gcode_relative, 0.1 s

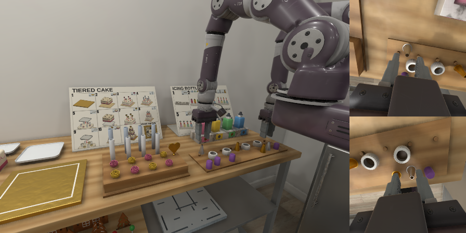R 328 -92 82, 0 0 -100, 2 -100 0, 34. L 395 226 88, 0 -1 -100, 2 -100 1, 34. Base. Camera -160 608 376, 87 -39 -29, -40 -92 3

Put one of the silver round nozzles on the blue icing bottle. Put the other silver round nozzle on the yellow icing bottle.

T1 G91 G1 X-5.1 Y-1.5 Z-1.8
T2 G91 G1 X-0.6 Y-0.2 Z-4.0
